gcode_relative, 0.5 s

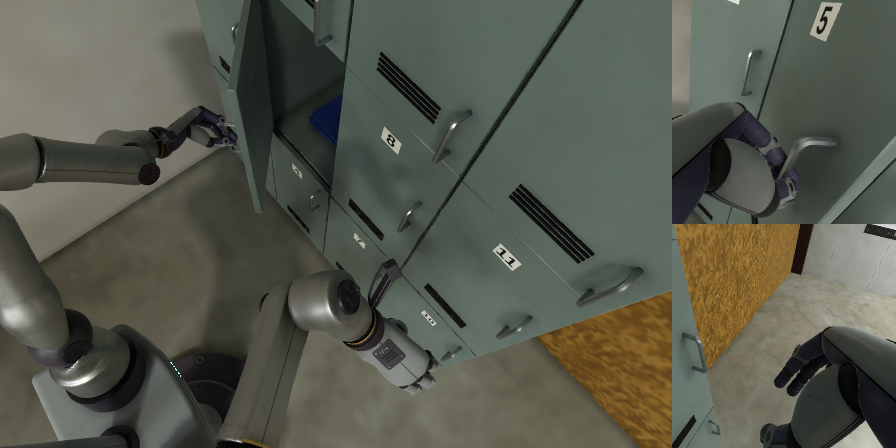R 532 -185 1136, 39 3 -92, 5 -100 -1, 41, tips 17 23 137, 25 80 138, 6 81 138, -15 82 134. L 515 412 996, 64 -48 -60, -60 -80 1, 0, tips 16 -45 135, 23 -55 136, 6 -61 138, -12 -57 133. Camera 325 -173 1931, 27 27 -92, 82 -58 6

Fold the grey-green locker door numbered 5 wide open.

T1 G91 G1 X23.3 Y-9.0 Z6.4 A-5.6 B0.2 C10.7 S42.7
T2 G91 G1 X-39.9 Y57.8 Z0.0 A2.0 B2.2 C-1.8 S0.0
T2 M100 (ring) 0.2 1.1 -1.2
